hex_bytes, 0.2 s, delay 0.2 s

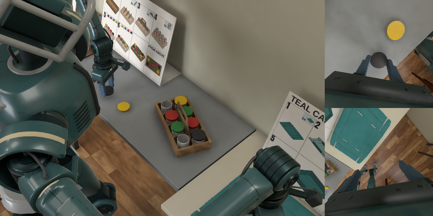R 201 781 399, 0 100 0, 8 0 -100, 110. L -205 1079 1119, 0 100 1, -43 1 -90, 46. Base. Camera 1124, 1 73 69, 100 -1 0

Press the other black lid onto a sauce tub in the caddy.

8008008008008008000009D77E8733800800800A91800800800
